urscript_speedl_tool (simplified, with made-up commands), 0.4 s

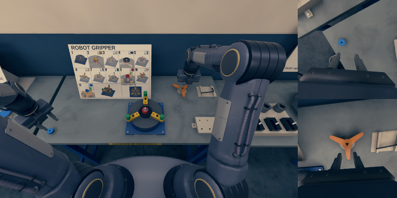R 206 584 496, 0 100 0, 100 0 -1, 35. L -456 560 260, 0 100 0, 50 0 86, 45. Base. Head 0 54. Camera 645, 0 81 58, 100 0 0

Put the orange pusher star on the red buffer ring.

right: speedl(in_tool([0.000, -0.001, 0.001, 0.00, 0.00, 0.00]), a=5)
right: rq_move(173)
left: speedl(in_tool([0.062, -0.051, 0.054, 0.00, 0.00, 0.00]), a=5)
left: rq_move(150)
set_base([0.000, 0.000, 0.000])
set_head([0.00, 0.00])
